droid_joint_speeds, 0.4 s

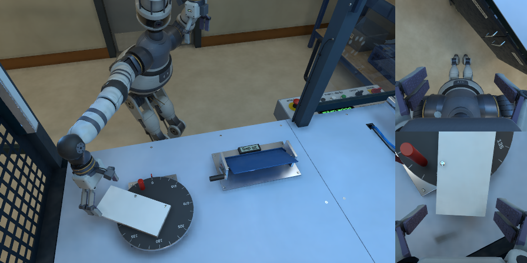R joints 141 39 -80 36 65 -90 89, 367 -676 80, 21 0 -98, 30 -95 7, 120. L joints 170 6 85 69 -33 -111 71, 281 -2 308, 0 0 -100, 0 -100 0, 120. Torso joints 391. Camera 834 -853 850, -36 56 -75, 84 54 0

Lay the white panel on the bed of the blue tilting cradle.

[-0.07, 0.05, 0.01, -0.16, 0.00, -0.03, 0.18, 0.00, 0.00, 0.00, 0.00, -0.01, 0.00, 0.00, 0.00, 0.00, 0.000]
